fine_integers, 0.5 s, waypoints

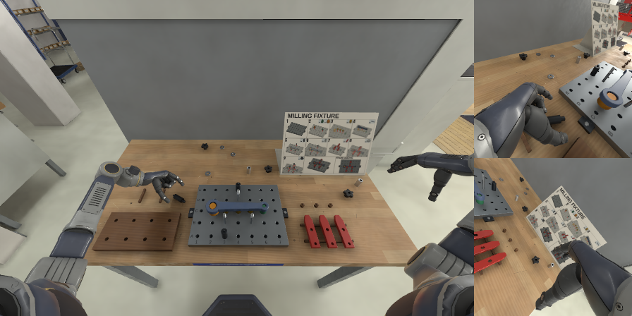R 431 -540 1094, 0 0 -100, 90 43 0, 96, tips 15 -12 123, 21 106 124, 4 106 125, -13 107 122, -28 104 102. L 517 258 917, -32 -57 -76, -92 39 9, 54, tips 15 0 124, 15 -94 125, 6 -44 74, -10 -40 66, -21 -39 60. Base. Head 0 46. Camera 114 -1 1531, 70 0 -72, 0 -100 0
43050,-53999,109402,-16740,-26562,0,9600,1500,-1203,12307,2109,10570,12422,397,10624,12529,-1253,10674,12161,-2815,10439,10221,51673,25808,91661,13989,-20397,4081,5363,1543,-1,12446,1518,-9369,12538,635,-4358,7411,-975,-4019,6624,-2105,-3940,5981,0,0,0,-25,7983

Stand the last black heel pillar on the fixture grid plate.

43051,-54006,109395,-16736,-26557,-12,9600,1493,-1193,12310,2112,10562,12425,393,10616,12531,-1256,10666,12164,-2816,10434,10224,51830,25934,90501,11976,-20865,4942,5353,1552,59,12442,1523,-9415,12536,637,-4356,7349,-980,-4016,6572,-2168,-3948,5938,-3,-1,-2,-33,7984
